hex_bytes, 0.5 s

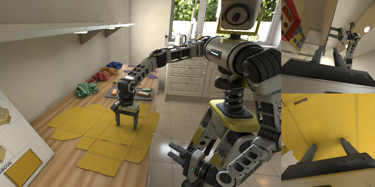R -57 472 687, 0 100 0, -94 0 34, 80. L 138 480 530, -70 0 72, 0 -100 0, 36. Base. Camera 487, 1 40 92, 100 -2 0

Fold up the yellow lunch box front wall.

7CC7087F37FD80988E47A800800800800800800AC4800800800
